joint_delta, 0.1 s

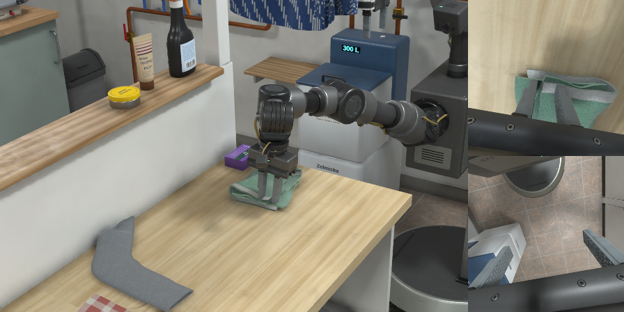R joints 159 -6 -121 67 66 107 -57, 312 50 207, 0 0 -100, 0 100 0, 110. L joints 156 53 121 27 -55 92 -37, 207 869 25, 9 6 -99, 100 1 9, 28. Torso joints 369. Camera -604 2133 879, 52 -73 -44, -82 -57 -4

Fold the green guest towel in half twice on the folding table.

R499499501499499501499500 L495501505497503501505495
